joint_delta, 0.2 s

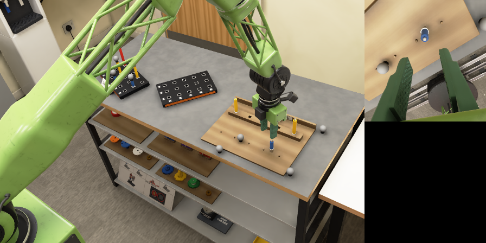R joints 19 57 102 1 22 2, 828 -267 106, -1 1 -100, -37 -93 0, 36. Torso joints 816. Base. Camera 32 -697 1034, 51 53 -68, 61 -78 -15

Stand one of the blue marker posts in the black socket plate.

R502518486500491501500
